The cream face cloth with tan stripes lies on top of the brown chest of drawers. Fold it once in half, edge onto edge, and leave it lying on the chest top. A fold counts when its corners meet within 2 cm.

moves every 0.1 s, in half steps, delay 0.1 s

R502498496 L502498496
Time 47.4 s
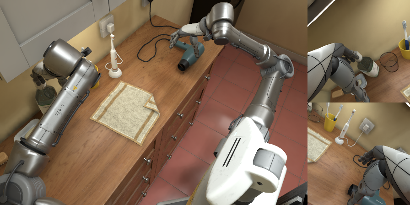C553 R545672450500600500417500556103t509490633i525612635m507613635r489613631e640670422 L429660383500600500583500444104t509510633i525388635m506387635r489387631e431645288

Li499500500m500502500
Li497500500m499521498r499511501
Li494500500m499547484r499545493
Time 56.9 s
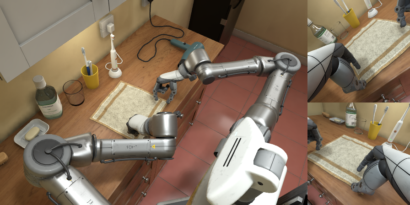C553 R524708409487591461405501532021t514524635i517576636m507547581r489544572e643666420 L500710367500600500578500438021t514475634i516423636m507453581r489457571e445640307

R498512499 L500508500
R498526499502500501500 L502518501
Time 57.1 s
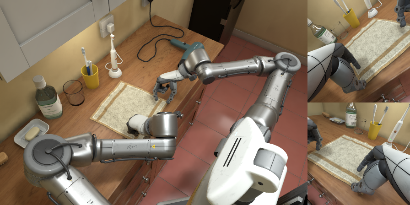C553 R524708409487591461405500532021t514524635i517576636m507547581r489544572e643666420 L500710367500600500578501438021t514475634i516423636m507453581r489457571e445640307

R500530500 L501522503
R501526498e502504501 L502518501
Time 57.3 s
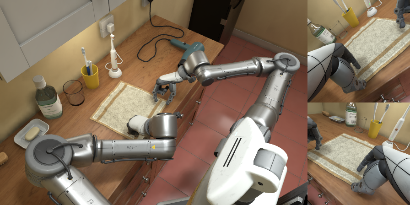C553 R523711410487591462405500532021t514524635i517576636m507547581r489544572e643666420 L500712367500600500578500438021t514475634i516423636m507453581r489457571e445641308

R502518496e502500501 L501512498
R502510496 L499508497
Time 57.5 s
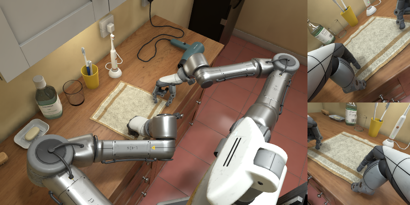C553 R523714410487591461405500532021t514524635i517576636m507547581r489544572e643667420 L500714368500600500578500438021t514475634i516423636m507453581r489457571e445643309

hold
R501500498
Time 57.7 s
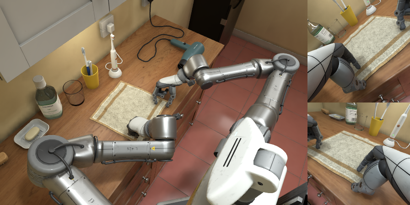C553 R523715410487591462405500532021t514524635i517576636m507547581r489544572e643667420 L500715368500600500578501438021t514475634i516424636m507453581r489457571e445644309

L502498496498500499500
hold
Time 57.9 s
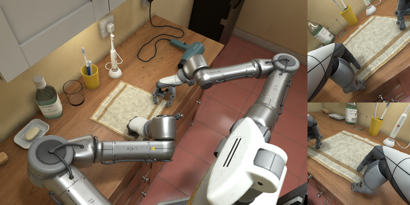C553 R523715410487591462405500532021t514524635i517576636m507547581r489544572e643667420 L500715368500600500578501438021t514475634i516424636m507453581r489457571e445644309

hold
R499500497 L501502498
R499504497 L501506498
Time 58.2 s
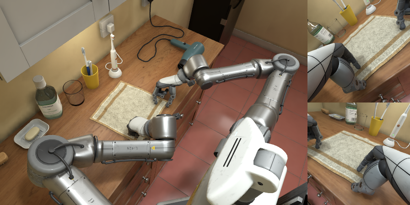C553 R523715410487591462405500532021t514524635i517576636m507547581r489544572e643667420 L500715368500600500578500438021t514475634i516423636m507453581r489457571e445644309

Ri499501499
Li501500500
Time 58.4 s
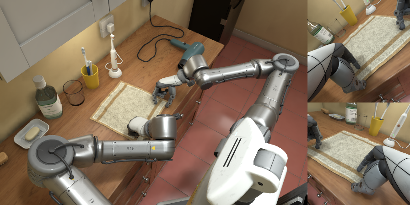C553 R523715410487591462405500532021t514524635i517576636m507547581r489544572e643667420 L500715368500600500578500438021t514475634i516423636m507453581r489457571e445644309

hold
Rt500501499
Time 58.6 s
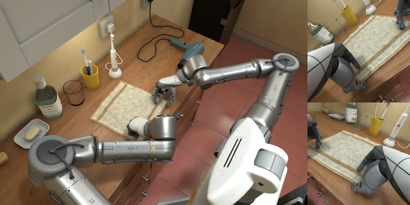C553 R523716410487591462405500532021t514524634i516576635m507547581r489544572e643667420 L500715368500600500578500438021t514475634i516423635m507453581r489457571e445644309

Rt501503500 Lt500498500i500501500
Rt501506500i500497501 Lt501495500i500504500
Rt501505500
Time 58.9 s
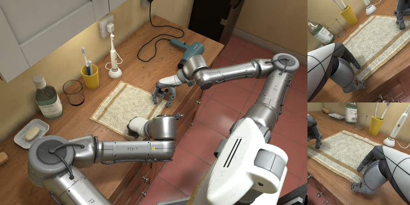C553 R523716410487591462405500532021t514524634i516577635m507547581r489544572e642667420 L500715368500600500578500438021t514475634i516424635m507453581r489457571e445644309

Rt501506500i500496500 Lt501496500i500505500
Rt501505500i500494500 Lt500497500i500505500
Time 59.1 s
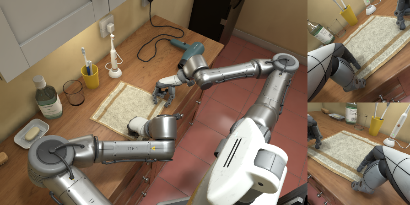C553 R523716410487591462405500532016t515528634i516575636m507547581r489544572e642667420 L500715368500600500578500438016t515471634i516425636m507453580r489457571e445644309

Rt501504500i500494500 Lt500497500i500506500
Rt501505500i500494500 Lt500497501i500506500
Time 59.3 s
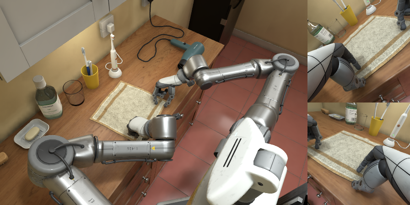C553 R523716410487591462405500532012t515531634i516573636m507547581r489544572e643667420 L500715368500600500578500438014t515469634i516426636m507453580r489457571e445644309

Rt501504500i501493500 Lt501497500i501507499
Rt501504500i501493500 Lt501496500i501508499
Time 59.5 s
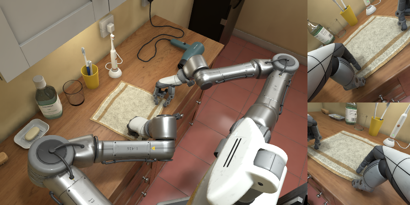C553 R523716410487591462405499532008t516534634i517570636m507547581r489544572e643667420 L500715368500600500578500438011t516468635i516428636m507453580r489457571e445644309

Rt501504500i501493500 Lt501495500
Rt501504500i500493499 Li501505500
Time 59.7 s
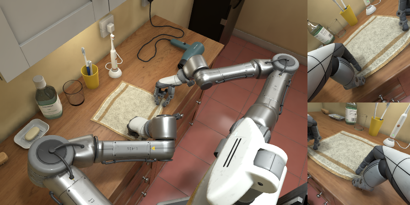C553 R523716410487591462405499532004t516536634i517566636m507547581r489544572e643667420 L500715368500600500578500438007t516465634i517432635m507453580r489457571e445644309

Rt501504500i500492499 Lt501496500i501505500
Rt501504500 Lt501495500i501505500
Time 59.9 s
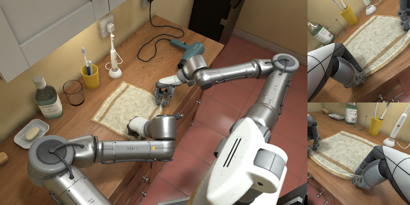C553 R523716410487591462405500532000t517539634i517562636m507547581r489544572e643668420 L500715368500600500578500438003t516463635i517434636m507453580r489457571e445644309

Rt501505500i501494500 Li500506500
R504502497t501506500i500498500 Lt501495500i500506500
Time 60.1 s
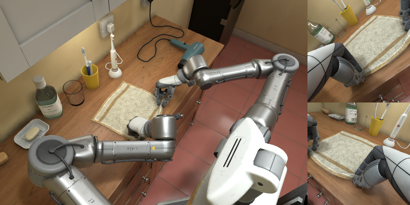C553 R523716410487591462405499532000t517539635i517561636m507547581r489544572e643667420 L500715368500600500578500438000t517460635i517436636m507453580r489457571e445644309

Rt501507499 Lt501495500i500501499
Rt501508499 Lt501495500
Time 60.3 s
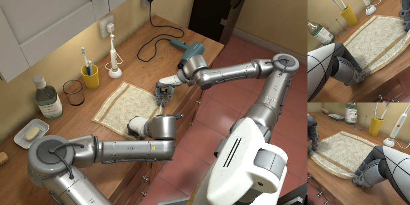C553 R523716410487591462405499532000t517541636i517561637m507547581r489544572e643668420 L500715368500600500578500438000t517458635i517437637m506453580r489457571e445644309

Rt501507498i501491498m500500499r500500499 Lt501494500
Rt501511496i502486496m500500497r500500497 Lt501494500i500502500
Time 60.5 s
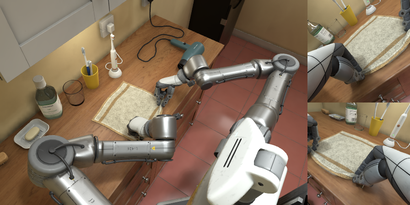C553 R523716410487591462405499532000t517542636i517561637m507547581r489544572e643668420 L500715368500600500578500438000t517456635i517436636m506453581r489457571e445644309

Rt502514495i503483495m500500496r500500497 Lt501494498i501507499m500500499
Rt502514495r500500497 Lt501489496i502512497m500500496r500499497
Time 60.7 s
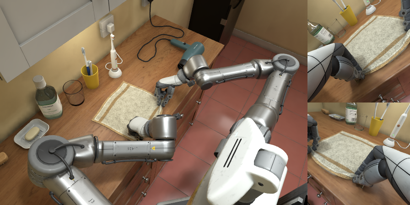C553 R523716410487591462405499532000t517541636i517560637m507547579r489544570e643668420 L500715368500600500578500438000t517455636i517435636m506453581r489457571e445644309

Rt502515495m500500497r500500497 Lt501487495i502514496r500500497
Rt502515495m500500497r500500497 Lt502486495m500500497r500500497
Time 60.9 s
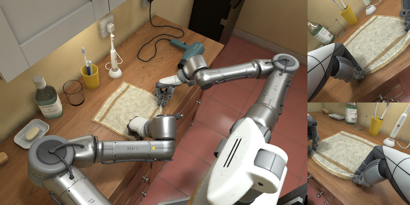C553 R523716410487591462405500532000t517541635i518559637m507547577r489544568e643668420 L500715368500600500578500438000t517455636i517437636m507453579r489457570e445644309

Rt502515495m500500497r500500497 Lt502486495i502513496m500500497r500500497
Rt502515495m500500497r500501497 Lt502486495m500500497r500500497
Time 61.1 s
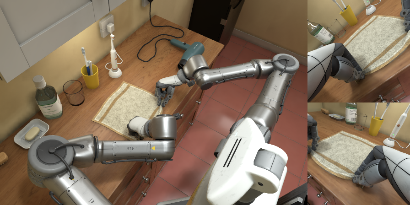C553 R523716410487591462405500532000t517541635i518559637m507547574r489544566e643667420 L500715368500600500578500438000t517455635i517437636m507453576r489457568e445644309

Rt502515495m500500497r500501497 Lt502486495m500500497r500499497
Rt502515495m500500497r500501497 Lt502486495m500500497r500499497
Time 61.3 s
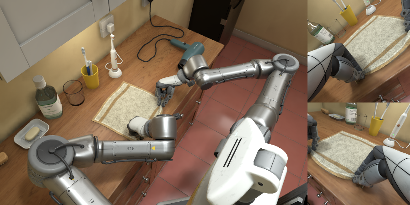C553 R523716410487591462405500532000t517541635i518559637m507547573r489544564e643667420 L500715368500600500578500438000t517455635i517437636m507452575r489457566e445644309

R501500498t502515495m500500497 L500502496t502486496m500500497r500499497
R501490498t502515495m500501497r500501498 L500492496t502486496m500500497r500499497
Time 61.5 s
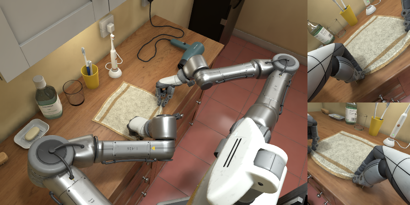C553 R523716410487591462405500532000t517541635i518559637m507547571r489545562e643667420 L500715368500600500578500438000t517456635i517438636m507452573r489456564e445644309

R499476497t502515495 L499480497t502486495m500500497
R494460499t502515495r500502499 L493462501t502486495m500500497r500499498e496468487
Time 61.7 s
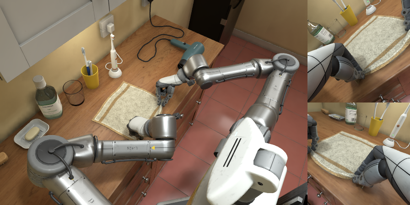C553 R523715410487591462405500532000t517541635i518559637m507548568r489545561e643667420 L500714368500600500578500438000t517455636i517437636m507452571r489455561e445644309

R487446503t502515495 L487448503t502486495m500499497r500498499
R483444507t502515495 L483446507t502486495i502513496
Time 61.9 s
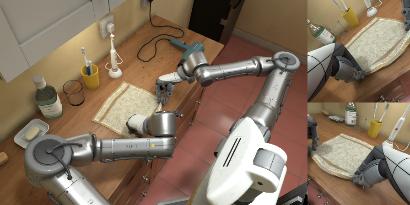C553 R522710410487591462405500532000t517541635i518559637m507548568r489547560e642665420 L499710368500600500578500438000t517455635i517438636m507452569r489454560e445641308

R480452508t502515495 L479452510t502486495
R486472506t502515495 L486470506t502486495
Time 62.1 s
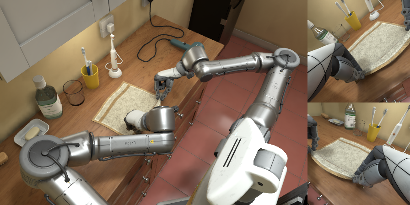C553 R521706411487591462405500532000t517541635i518559637m507548568r489547560e640662421 L498706369500600500578500438000t517456635i517438636m507451568r489453560e444637305

Rt502515495 Lt502486495
R501498498t502515495 Lt502485495
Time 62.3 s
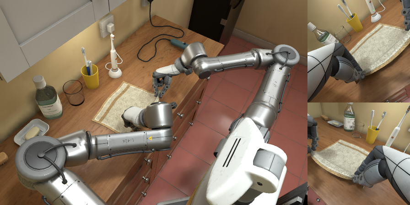C553 R519702412487592462405500532000t517541635i518559637m507548568r489547560e638658422 L496702370500600499578500438000t517456635i517438636m507451567r489453560e444635304

Rt502515495 Lt502485495
Rt502515495 Lt502485495
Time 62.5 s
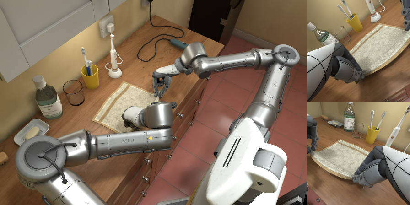C553 R519702412487591462405500532000t517541635i518559637m507548568r489547560e638658422 L496702370500600499578500438000t517456635i517438636m507451567r489453560e444635304

R502498496t502515495 Lt502485495
R492492503t502515495 L489492504t502485495
R474480512t502515495 L471480512t502485495
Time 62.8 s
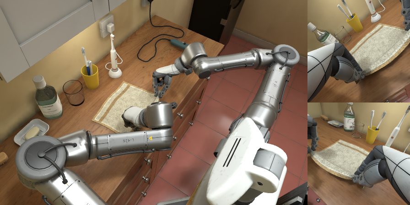C553 R519702412487591462405500532000t517541635i518559637m507548568r489547560e638658422 L496702370500600500578500438000t517456635i517438636m507451567r489453560e444635304

R458474521t502515495e460448518 L456476520t502485495
R452478525t502515495e457504528 L450482524t502485495
